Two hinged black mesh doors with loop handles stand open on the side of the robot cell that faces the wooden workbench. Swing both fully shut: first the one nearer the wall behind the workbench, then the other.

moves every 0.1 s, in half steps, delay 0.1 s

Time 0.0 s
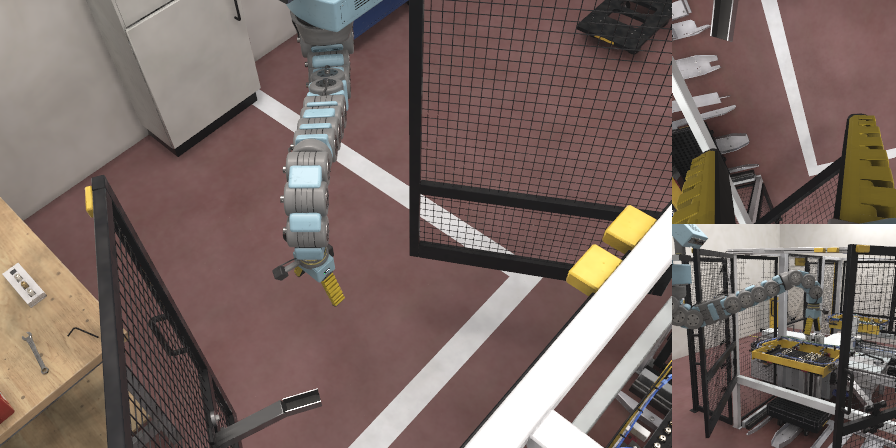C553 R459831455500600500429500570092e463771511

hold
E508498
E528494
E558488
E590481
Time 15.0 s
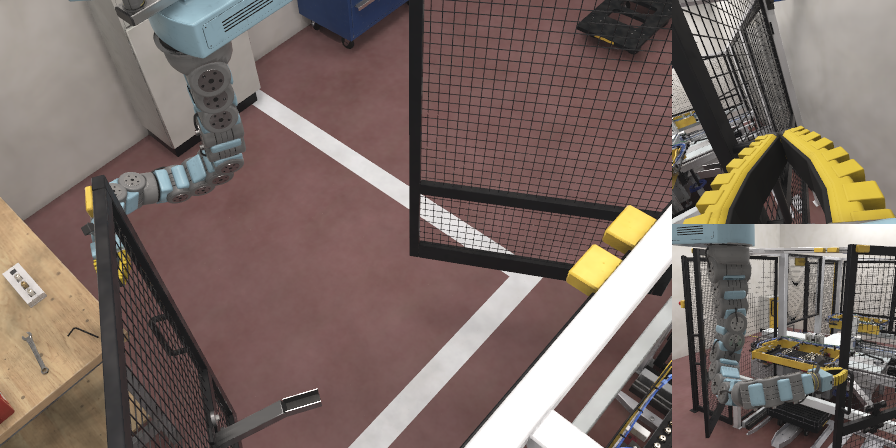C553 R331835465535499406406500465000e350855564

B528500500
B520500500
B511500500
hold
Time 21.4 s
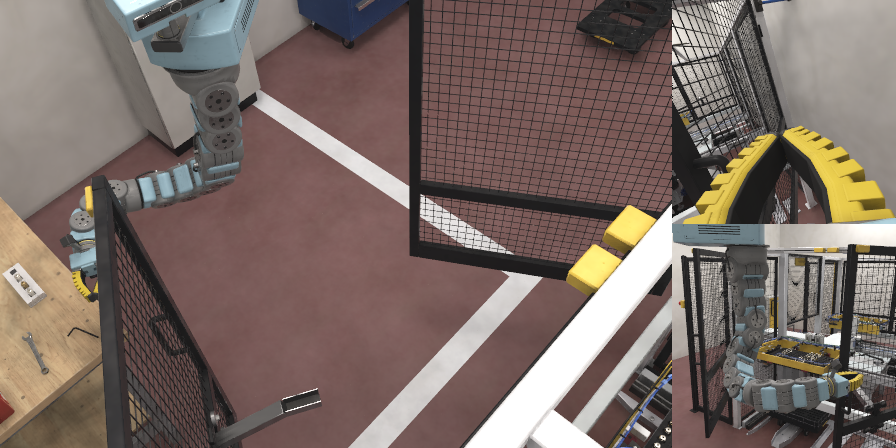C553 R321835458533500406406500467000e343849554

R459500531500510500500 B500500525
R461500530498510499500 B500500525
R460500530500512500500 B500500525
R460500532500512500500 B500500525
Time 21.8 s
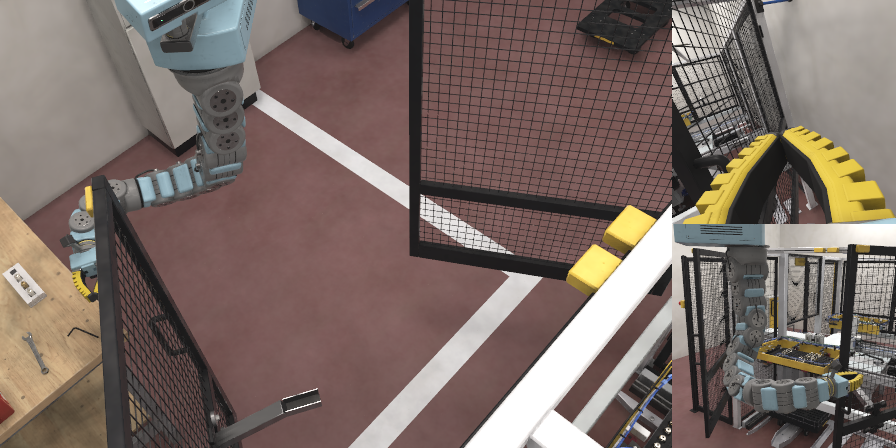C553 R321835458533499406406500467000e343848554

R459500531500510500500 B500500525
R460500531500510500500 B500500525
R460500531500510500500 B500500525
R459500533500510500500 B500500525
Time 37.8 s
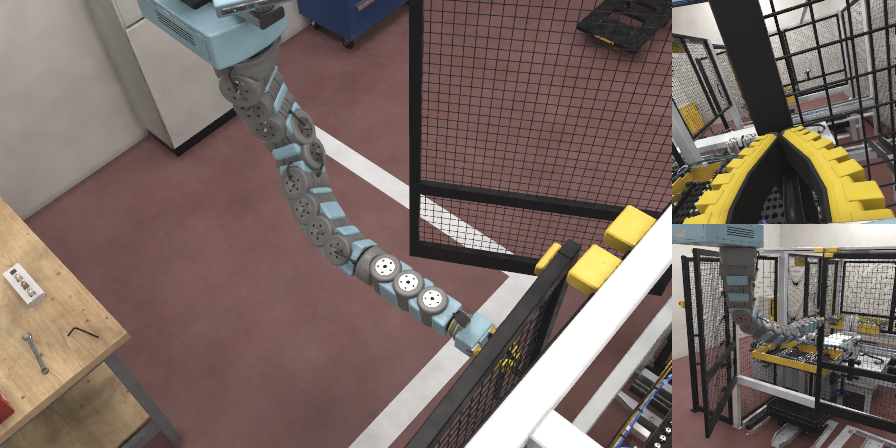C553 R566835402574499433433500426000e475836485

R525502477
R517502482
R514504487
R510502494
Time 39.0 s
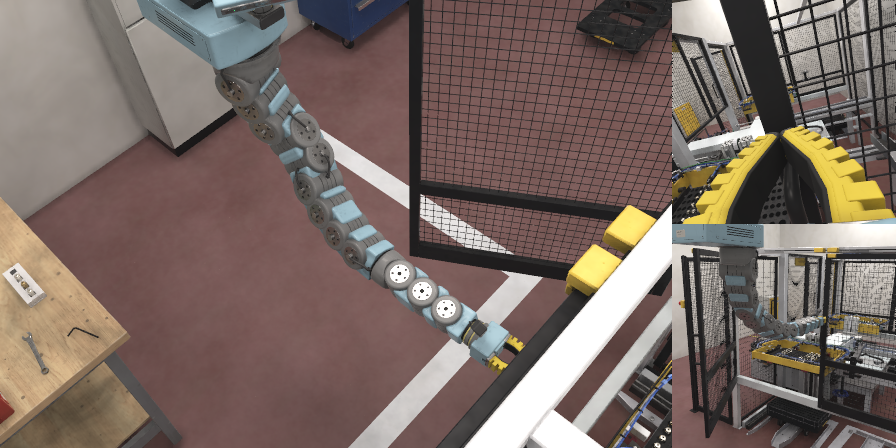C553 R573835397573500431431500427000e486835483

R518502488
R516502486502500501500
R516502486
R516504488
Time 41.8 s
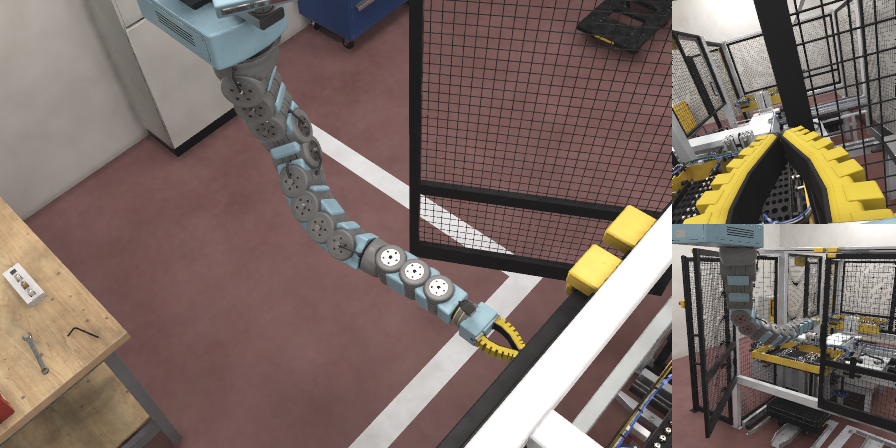C553 R568836410571501429429500429000e476837489

R481498532e504584547
R484472529e514562555
R478454538e508546564
R464464552e492544568
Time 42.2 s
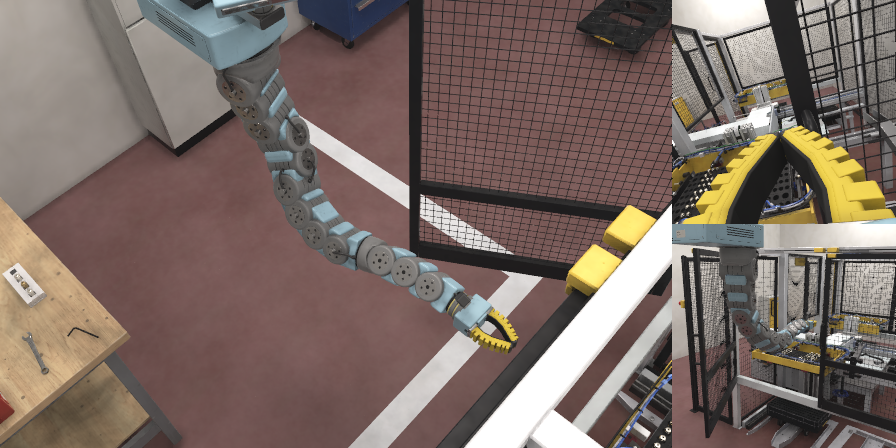C553 R565840417570504429429500430000e473845494

R459480562e460530550
R461506568e462530558
R465510578e454528556
R462510589e432518538
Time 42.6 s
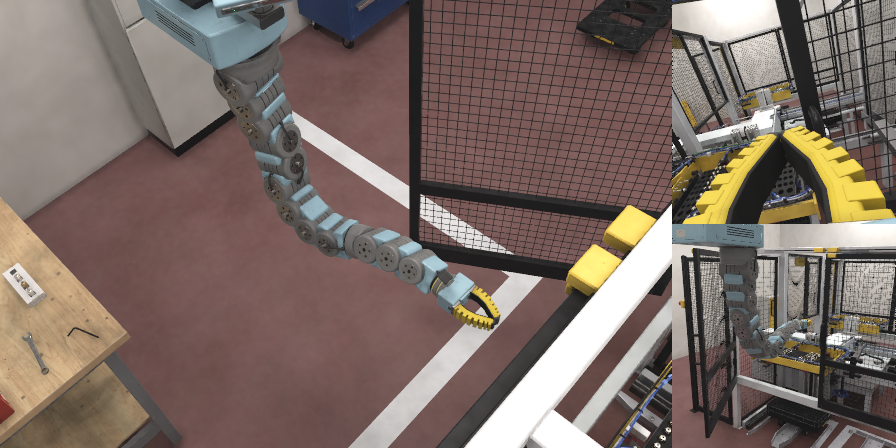C553 R556837432570502429429500430000e467852507

R466510590e451524562
R470506591e478530593
R471508586e484526599
R475508580e484518593
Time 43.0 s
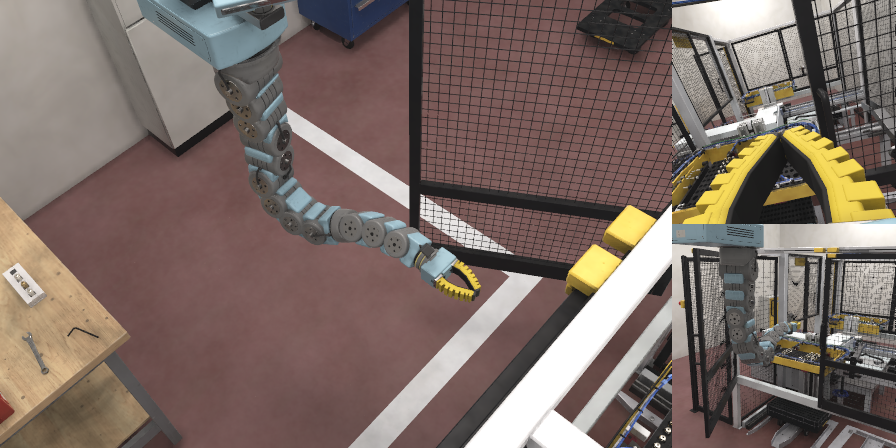C553 R549839452571501429429500429000e457857521

R477508581e483514591
R478504583498498499500e481510590
R477506587e482504601
R474508590e481498611
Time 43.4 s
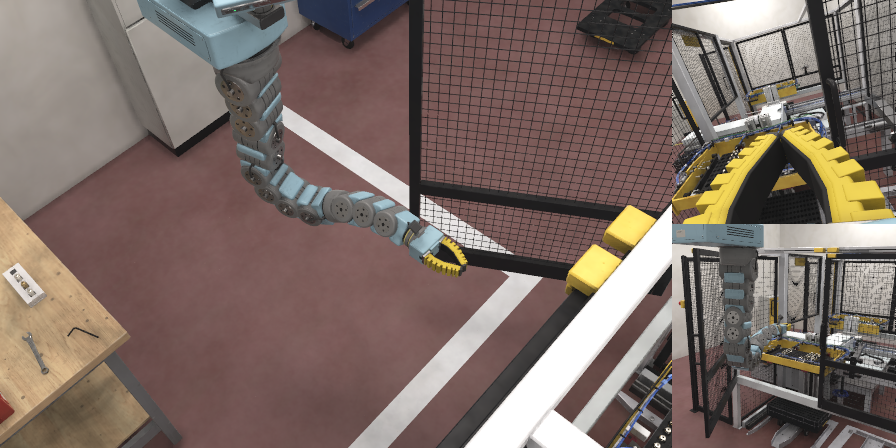C553 R543840470571501430430500429000e452860540

R474506590e479492612
R472510590e475484611
R473508588
R474508584498498499500
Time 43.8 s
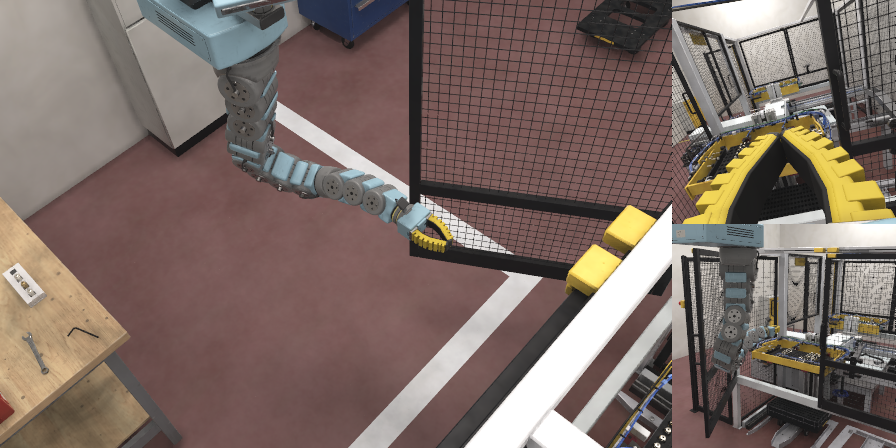C553 R537842490571501430430500429000e447859563

R474506582499496498500e459472576
R477502579499496498500e503400629
R479500579498496499500e490412609
R484504599
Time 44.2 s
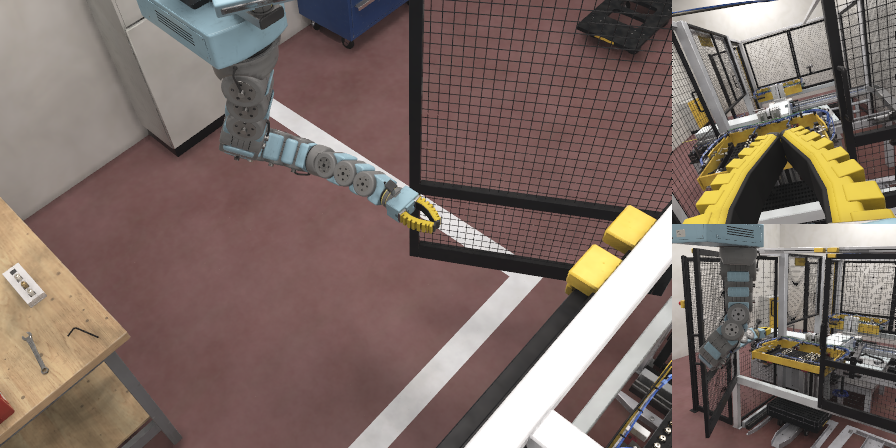C553 R532842504571499430430500429000e441851582

R479506621501490502500
R473502634499488502500
R469500626498490499500
R470500616499490498500
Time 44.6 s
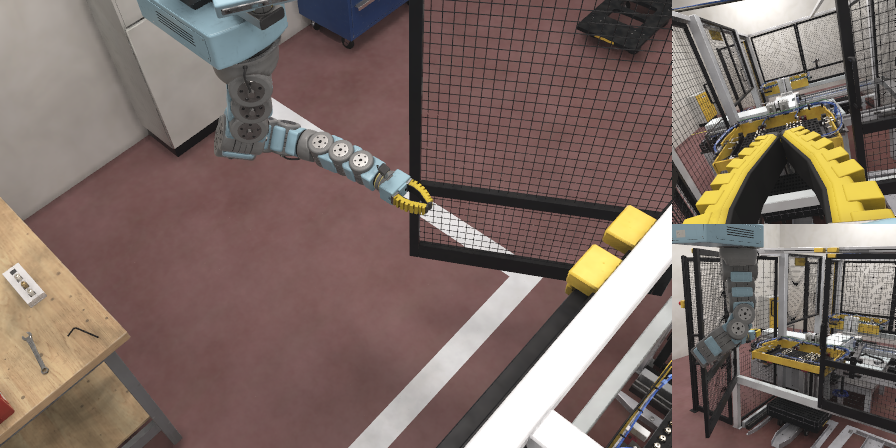C553 R528843523575502434434500425000e432844592

R470502606499492498500
R472504598498494499500
R478504591498494499500e455512488
R482502584498494499500e467510491
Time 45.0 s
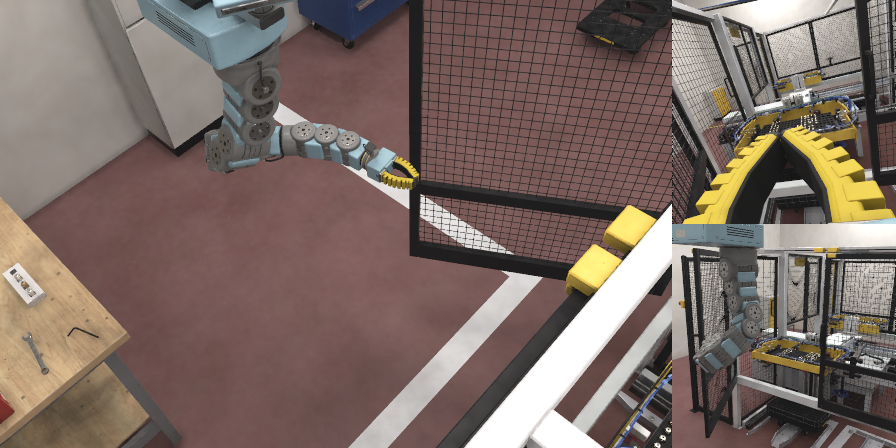C553 R521844545579501439439500421000e414844590

R484502570500494500500
R485500556500496500500
R488500545
R493500533500498500500
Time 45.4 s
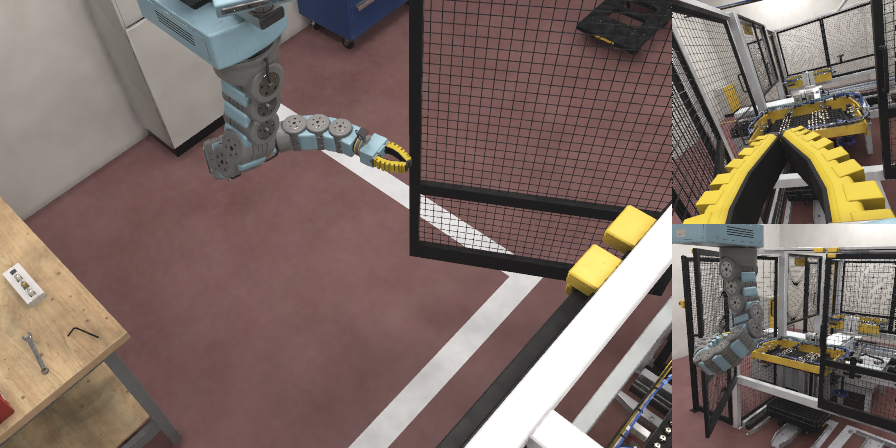C553 R517844559582501442442500418000e408845590

R498500524
R500500515
R500502508
hold
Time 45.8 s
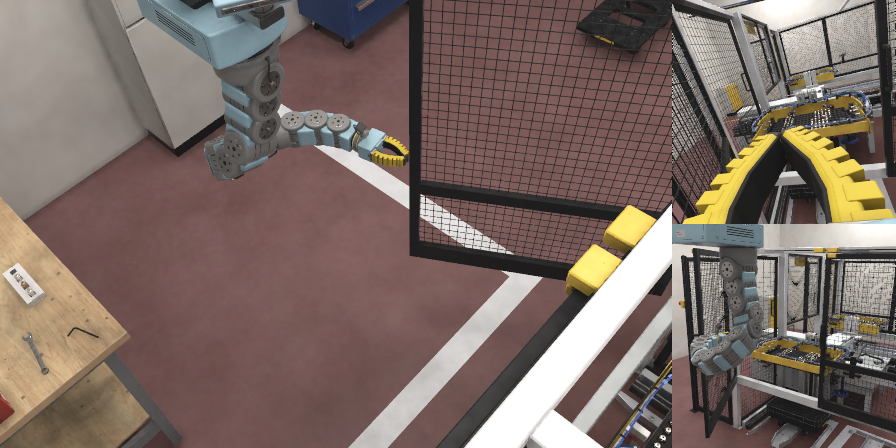C553 R517844564582501443443500418000e407845591

R500500500
hold
E503501
E516501
E538501
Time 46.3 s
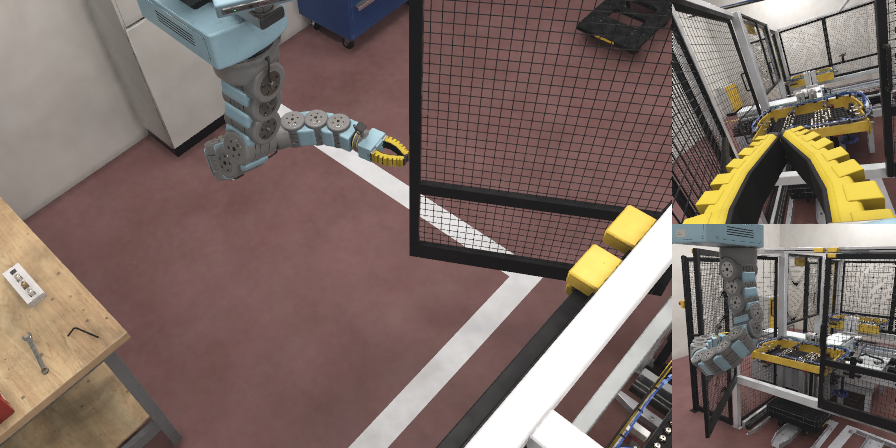C553 R517844564582501443443500418000e407845591

E565502
E593502
E619503
E640504
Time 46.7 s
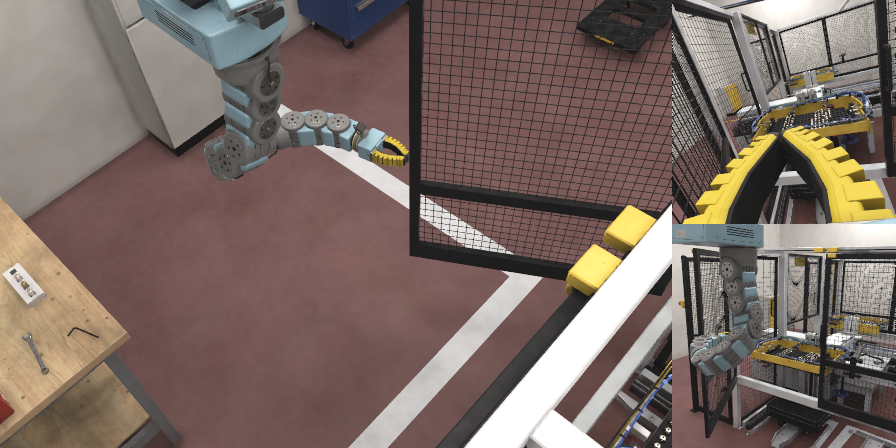C553 R517844564582501443443500418000e407845591

E655504
E665504
E669504
E665504
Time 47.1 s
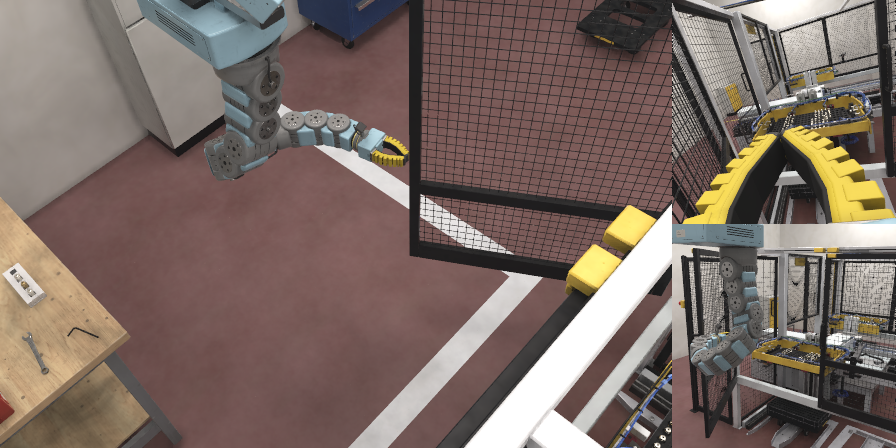C553 R517844564582501443443500418000e407845591

E656504
E640504
E619503
E594503
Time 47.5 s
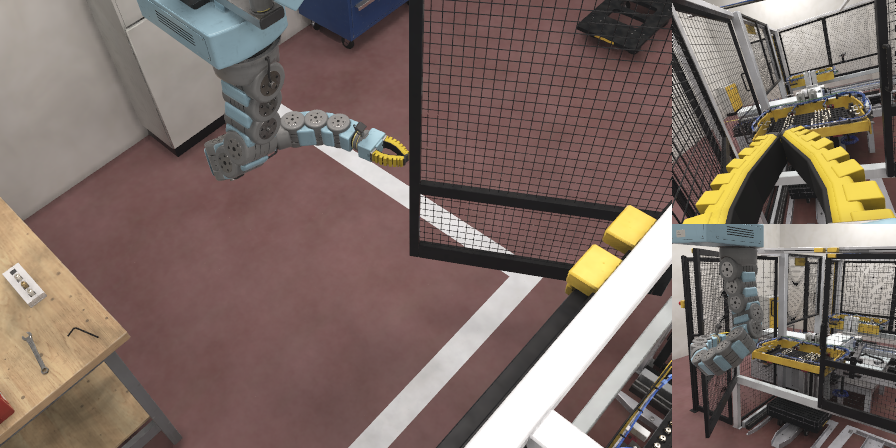C553 R517844564582501443443500418000e407845591

E565502
hold
hold
hold
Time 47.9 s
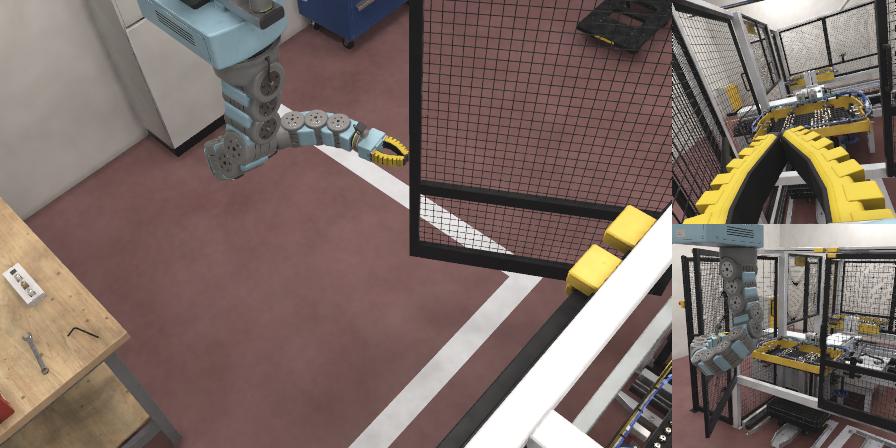C553 R517844564582501443443500418000e407845591

hold
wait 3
R498500503498498499500
R493500510
R490498517498498499500
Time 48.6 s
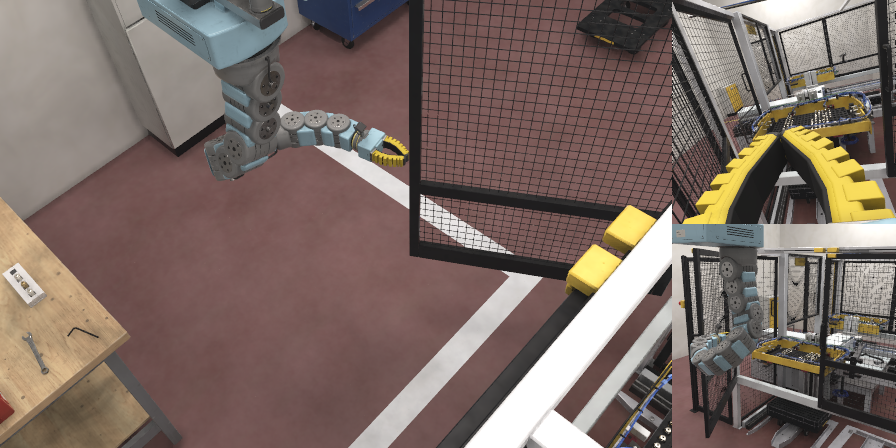C553 R517844564583500444444500417000e407845590

R485496524500496500500
R477496535500494500500
R472498549500494500500e477502491
R471498560500492500500
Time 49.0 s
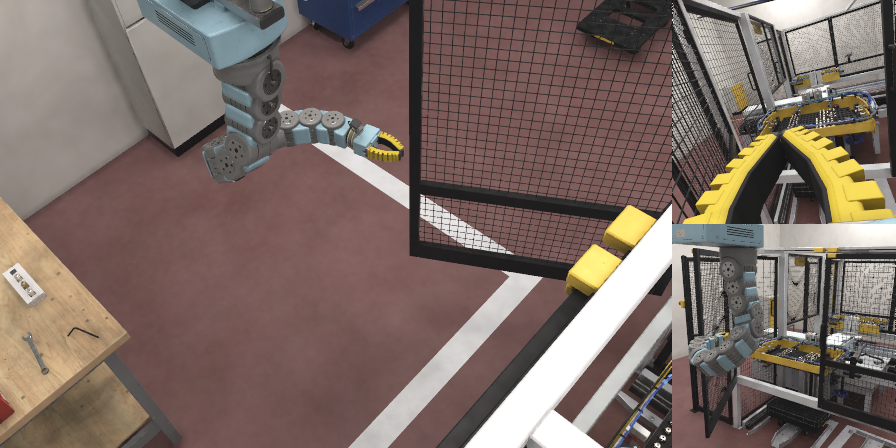C553 R513844569584500446446500416000e403845589

R469496566501492498500
R468492574501494498500
R472486576500496500500
R477486575
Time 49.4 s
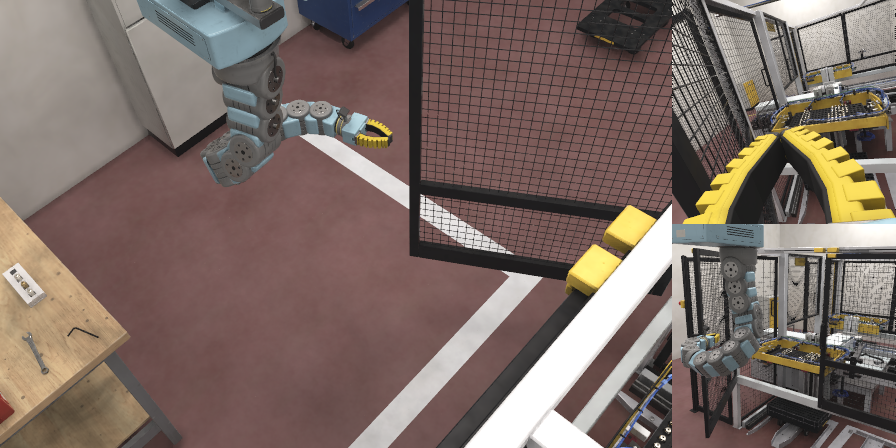C553 R506842584587500451451500413000e398844590

R483486577498498499500
R490480575498498499500e508498540
R497478575e514496545
R510480574500502500500e527494557
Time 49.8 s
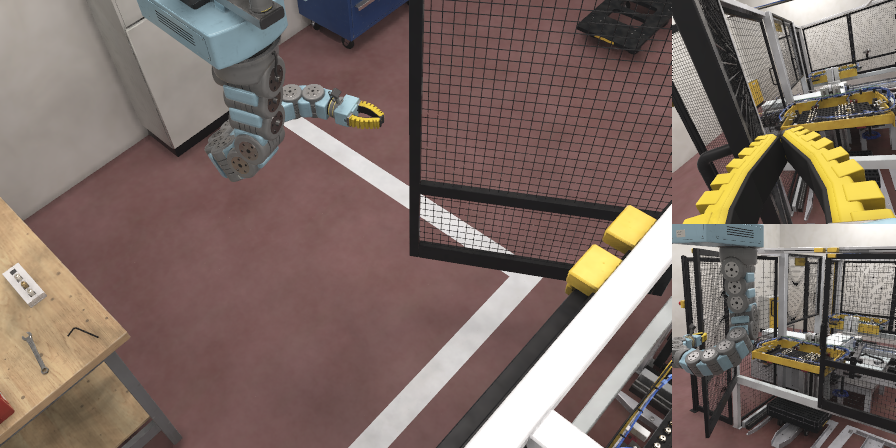C553 R501839601588500453453500412000e397842598

R524486572500504500500e543496564
R536490569500508500500
R548492560500512500500
R563494546500516500500
